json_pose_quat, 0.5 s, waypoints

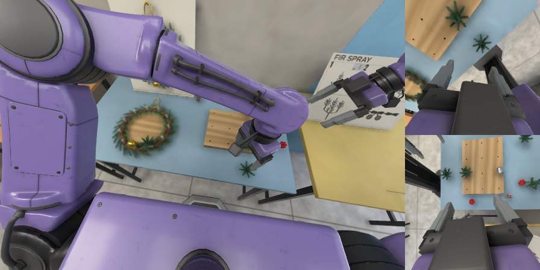R 458 -330 235, -6 57 -82, 99 11 0, 94. L 308 -110 168, 0 2 -100, -86 -51 -1, 84. Base. Camera 117 9 570, 51 7 -86, 13 -99 0
{"right": {"position": [0.458, -0.330, 0.235], "rotation": [0.225, -0.636, -0.711, -0.200], "gripper": 0.094}, "left": {"position": [0.308, -0.110, 0.168], "rotation": [0.007, -0.869, 0.494, 0.004], "gripper": 0.084}, "base": [0.000, 0.000, 0.000]}

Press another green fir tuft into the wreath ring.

{"right": {"position": [0.459, -0.330, 0.235]}, "left": {"position": [0.303, -0.151, 0.154], "rotation": [0.002, -0.874, 0.486, 0.001]}}
